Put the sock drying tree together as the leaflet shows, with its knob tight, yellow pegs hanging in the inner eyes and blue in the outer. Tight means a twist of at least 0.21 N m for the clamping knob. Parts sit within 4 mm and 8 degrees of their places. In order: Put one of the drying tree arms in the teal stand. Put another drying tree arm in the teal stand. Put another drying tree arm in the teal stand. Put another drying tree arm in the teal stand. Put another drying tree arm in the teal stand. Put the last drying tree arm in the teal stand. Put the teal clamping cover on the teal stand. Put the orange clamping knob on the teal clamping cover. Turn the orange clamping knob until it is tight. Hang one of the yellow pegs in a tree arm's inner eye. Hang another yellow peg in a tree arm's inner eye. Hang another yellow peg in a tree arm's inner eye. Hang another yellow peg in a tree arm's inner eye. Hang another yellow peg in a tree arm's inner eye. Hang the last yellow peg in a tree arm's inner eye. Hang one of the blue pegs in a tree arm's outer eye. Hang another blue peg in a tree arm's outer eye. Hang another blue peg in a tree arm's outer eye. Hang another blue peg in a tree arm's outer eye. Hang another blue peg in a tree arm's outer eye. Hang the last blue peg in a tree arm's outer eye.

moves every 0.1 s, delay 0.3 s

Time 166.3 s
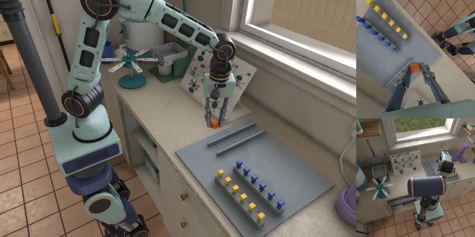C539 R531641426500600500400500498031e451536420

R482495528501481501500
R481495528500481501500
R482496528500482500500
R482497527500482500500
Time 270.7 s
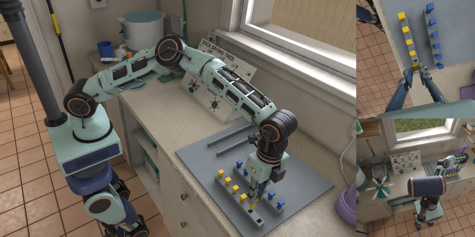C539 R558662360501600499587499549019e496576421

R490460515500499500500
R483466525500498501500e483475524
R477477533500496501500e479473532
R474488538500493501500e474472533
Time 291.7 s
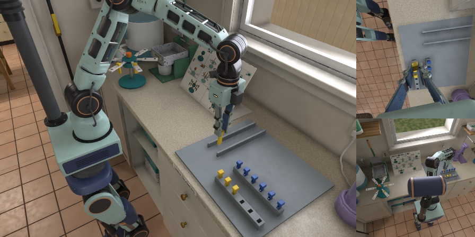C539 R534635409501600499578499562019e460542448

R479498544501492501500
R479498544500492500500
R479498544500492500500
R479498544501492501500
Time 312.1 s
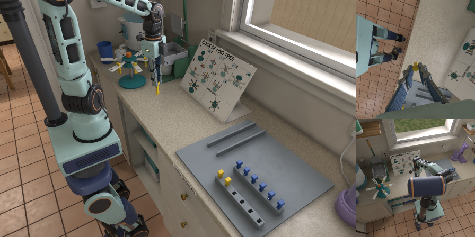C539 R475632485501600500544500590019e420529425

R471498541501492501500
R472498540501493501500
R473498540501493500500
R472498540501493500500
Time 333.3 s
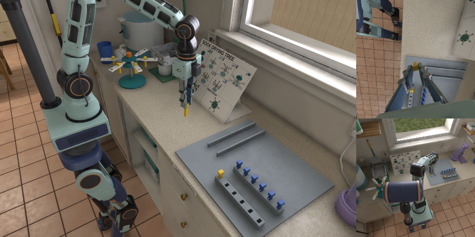C539 R506635448501600500561499579019e427534471

R480496534501484500500
R480496534501483500500
R480496533500483501500
R481496532500483501500
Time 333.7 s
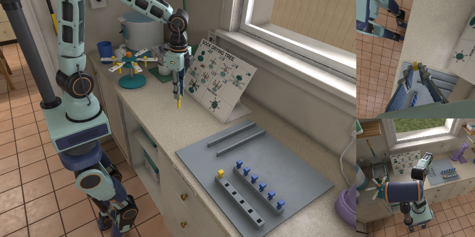C539 R499633462501600499544500590019e417531466

R482496531501483501500
R482496530501482501500
R482497529500482500500
R483497529500483500500
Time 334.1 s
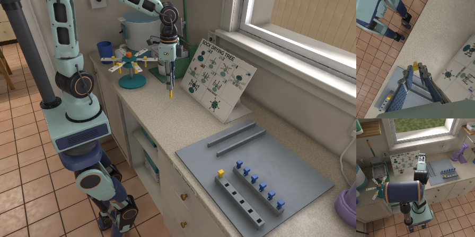C539 R490632477501600500519500598019e409529461

R483496529501483501500
R483497528501482501500
R484497528501482500500
R484497528500483500500
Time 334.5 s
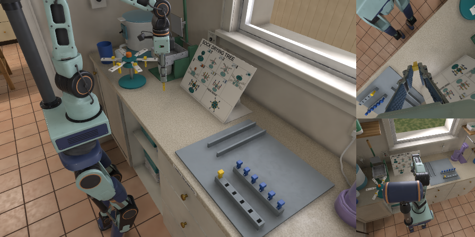C539 R483630490501600500492500600019e406529458

R483497528500483501500
R484498528500483501500
R484498528501483500500
R484497527501483500500
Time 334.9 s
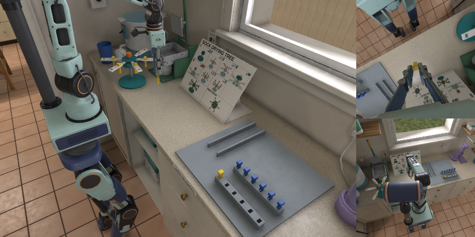C539 R475629502501600500466500594019e405529458

R485497526500482500500
R485497527500482501500
R485498528500483501500
R485498528501483500500
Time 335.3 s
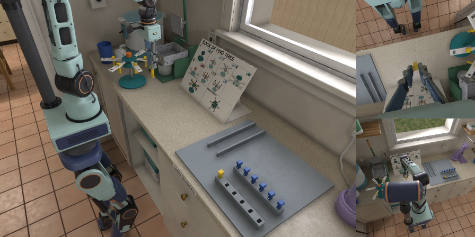C539 R468627515501600501443500582019e405529460

R485498527501483500500
R484497527501482500500
R483497527500482500500
R483497527500483500500
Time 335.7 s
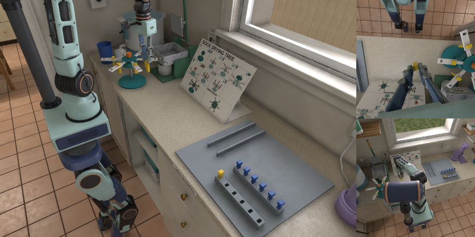C539 R462626527500600500423500564019e406529465

R484497528500483500500
R484497529500482501500
R483497529501482501500
R482497530501483500500
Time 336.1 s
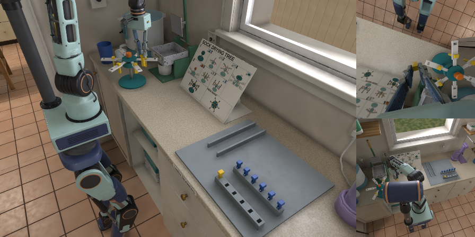C539 R455625539500600500409500541019e407530470

R482497530501483500500e497504519
R482497532500483500500
R481497533500483500500
R481498533501482500500
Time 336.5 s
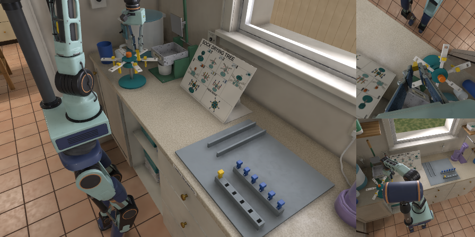C539 R447624552499600500401499515019e407531477

R480498534501482500500
R478499537501483500500
R477500540501483500500
R476500541500483500500
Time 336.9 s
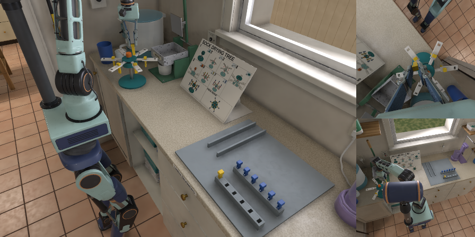C539 R439622566499600500401499488019e407534487

R476500542500484500500
R477501540501489500500
R479503537501495500500
R482508531501498501500
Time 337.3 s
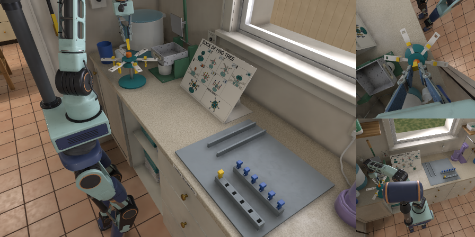C539 R429622584500600500407499463019e407539500

R486514525
R492519517
R496521509
R498518503
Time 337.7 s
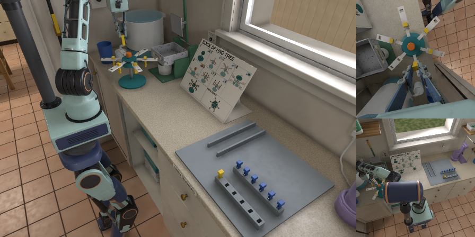C539 R420624600499600500412499453019e406548514

R499512501
R500508500
R501505500
hold
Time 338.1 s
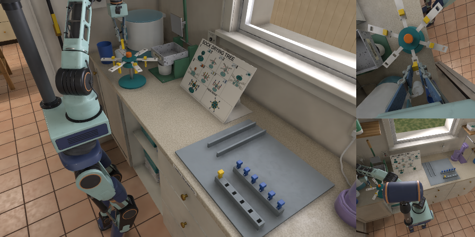C539 R418632605499600500412499453019e406552518

R500501500
hold
hold
hold
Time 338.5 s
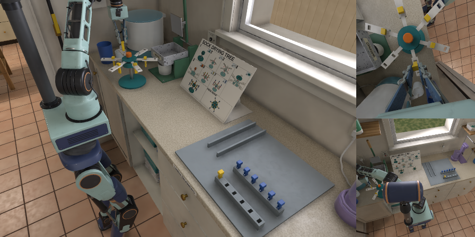C539 R418634605499600500412499453019e406552519

R500503500
R500506500
R500506499
R500505499
R500503500500500499500
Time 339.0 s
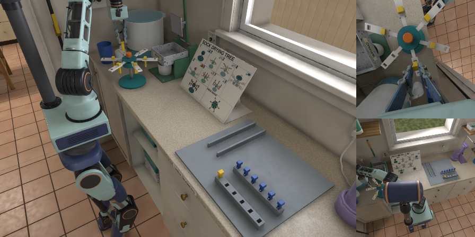C539 R418635605499600500412499453019e406552519

hold
hold
hold
R500501500
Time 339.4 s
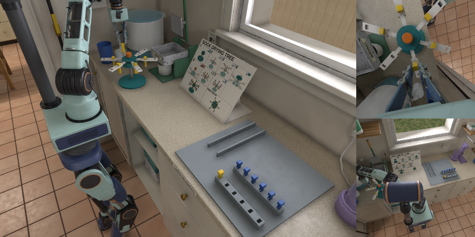C539 R418637605499600500412499453019e405552519

R500502500
R500502500
R501502500
R501503500
R500504500
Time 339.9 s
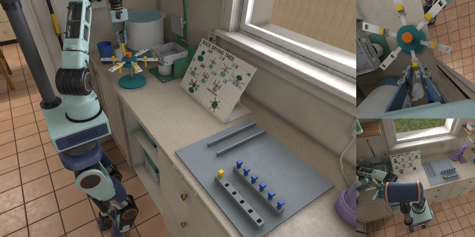C539 R418638605500600500412500453019e405553519

hold
R500501500
hold
hold
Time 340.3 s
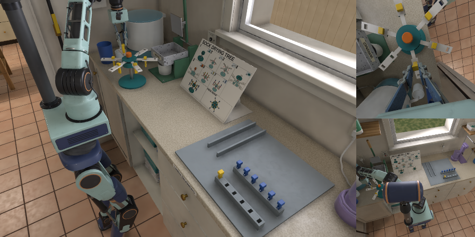C539 R418639605499600500412500453019e405553519

R500503500
R500507500
R500511500
R500512500
R500512500e497502503
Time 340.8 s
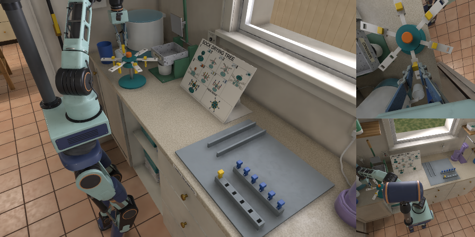C539 R418640605500600500412500453019e405553519

R500512500e497503503
R500511500e499503502
R500510500e500502502
R500508500e500501502
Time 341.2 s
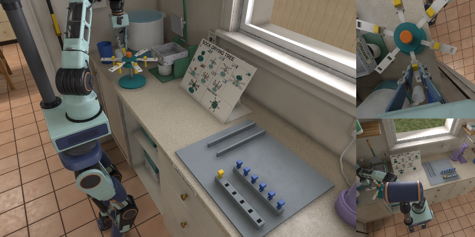C539 R418645605500600500412500453019e405554520

R500505500
R500502500
R500501500
hold
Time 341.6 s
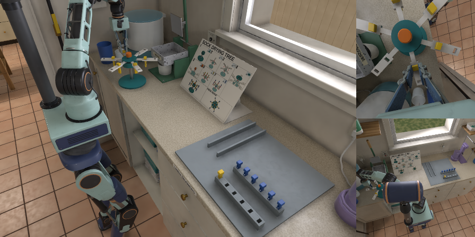C539 R418650605500600500412500453019e405555521

hold
R500500500500500500517
hold
hold
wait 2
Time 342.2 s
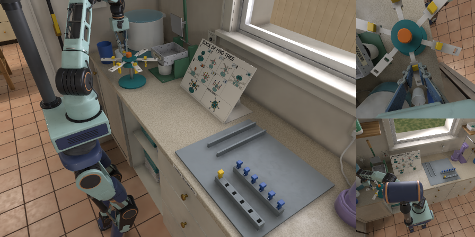C539 R418650605500600500412500453020e405555521

hold
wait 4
R500493500
R500484500
R500476499
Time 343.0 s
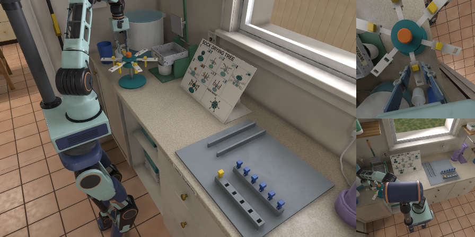C539 R418650605500600500412500453036e405555521

R501472497
R506468490500503500500
R512469480500506500500
R518480469500509500500
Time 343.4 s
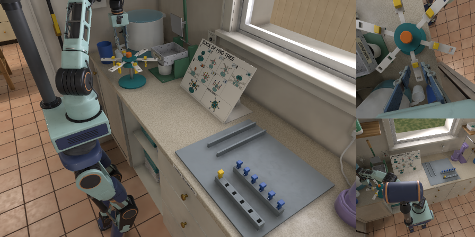C539 R418642605500600500412500453036e405553520

R522491461499513501500
R524499457499516501500
R525501457500517500500
R525502458499517500500
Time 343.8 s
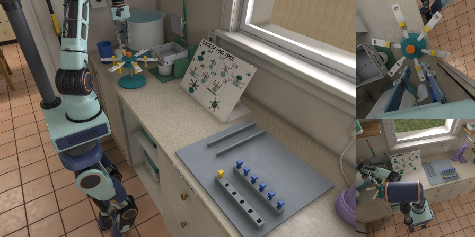C539 R424631594500600501407500463036e406546511

R523501461499517500500
R523503462499518500500
R522503462499518500500
R521503464499517500500
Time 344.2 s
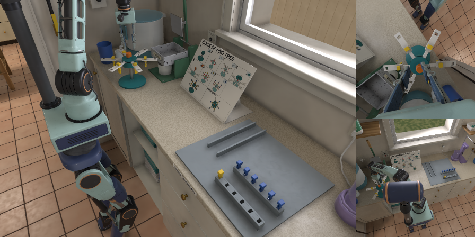C539 R434632576499600501401499488036e407538497

R520503466499517500500
R520504466499518499500
R519503467500518499500
R519503468499517500500
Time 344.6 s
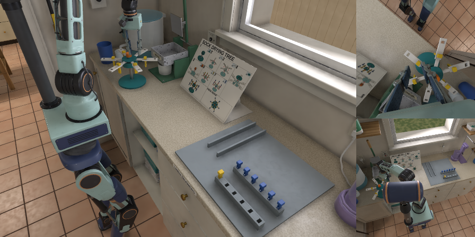C539 R444633559499600501401499514036e408533486

R519504469499517500500
R518504470499517500500
R518503469500518500500
R518503469500518500500
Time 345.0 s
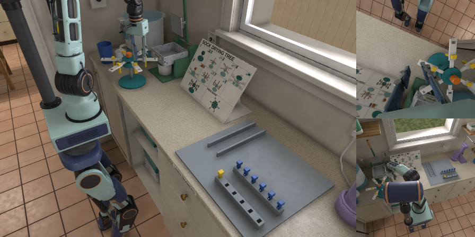C539 R452635544500600501409499541036e408531477

R518503470499517500500
R517504470499517500500
R517504471500517500500
R518503471500517500500
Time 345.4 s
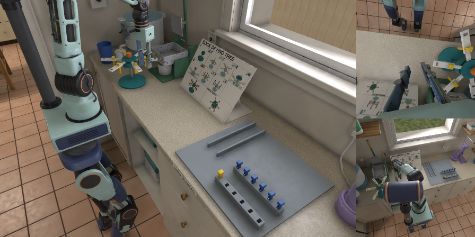C539 R460636531500600501423499564036e408530471

R518504471499517500500
R517504471499517499500
R517504470499518499500
R517503470500518500500
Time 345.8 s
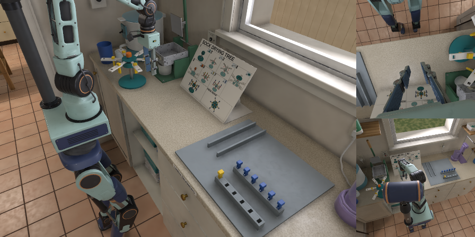C539 R468638518500600501442499581036e408529466

R518504470500518500500
R518504470499517500500
R518504470499517500500
R518504471499517499500
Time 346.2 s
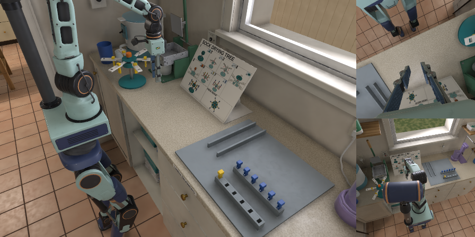C539 R475640504500600501466499594036e408529464

R518504470500518499500
R518503470500517500500
R518503469499517500500
R519504469499518500500e509502510
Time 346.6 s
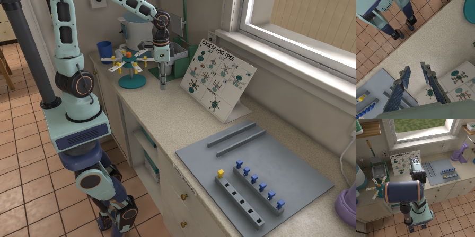C539 R483641491501600501492499600036e410529464

R519504468500518499500e511503513
R519504468499517499500e513504512
R519504468499517500500
R520505466500517500500
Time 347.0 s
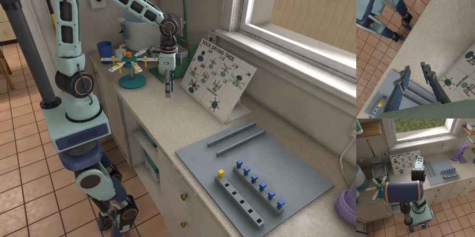C539 R491643477500600501520499598036e414530467

R521505466500517499500
R521505465499518499500
R522504464499518500500
R522504462499517500500
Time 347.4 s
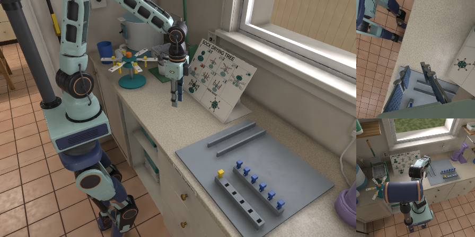C539 R499645462500600501544499590036e422533472

R522505460500517499500
R524505459500517499500
R525505458499516499500
R526506457499516499500
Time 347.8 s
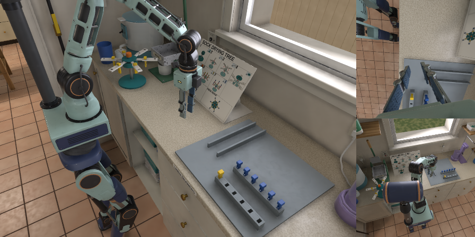C539 R509647445500600500567500574036e434537476

R525505458500514500500
R525505457500510499500
R525506458499505499500e531523482
R525505458e530525479
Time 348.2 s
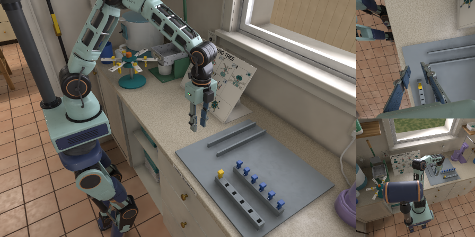C539 R519649427500600500583500555036e450545473

R525507459e527525474
R523513461e524526472
R519519467e521525475
R514525478e516521483
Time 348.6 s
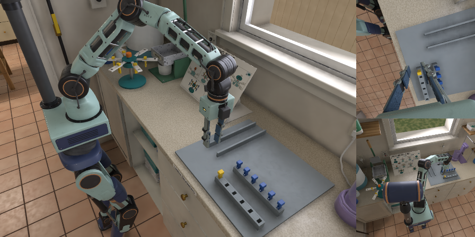C539 R530652408500600500587500550036e465556464

R507527488e510515491
R503521496e506509497
R501514499
R500509500
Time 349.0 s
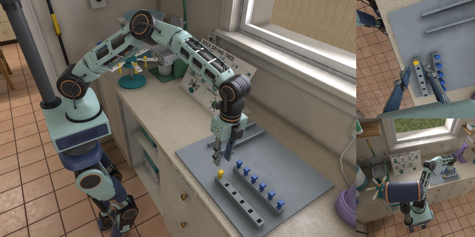C539 R537661395500600500587500550036e474567453

R500506500
R500502500
R499501500
hold
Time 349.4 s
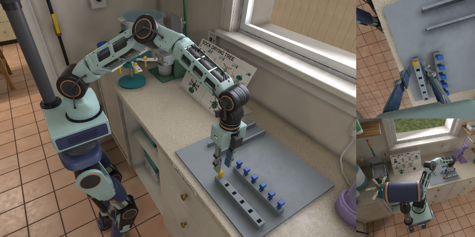C539 R538667394500600499587500550036e476571452

hold
hold
R500504501
R499508502
R499510502
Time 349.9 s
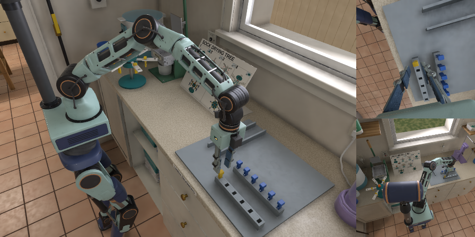C539 R537667394501600499587500550036e476571452

R499510501
R500510500
R500509500
R500507500
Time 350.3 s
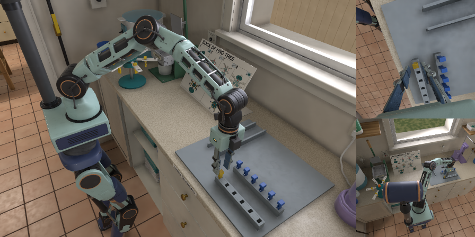C539 R537671395501600499587500550036e477571452

R500505500
R500503500
R500502500
hold
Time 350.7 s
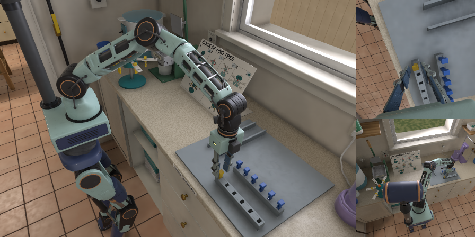C539 R537674395501600499587500550036e478573452

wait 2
R500500500500500500464
hold
R500500499
hold
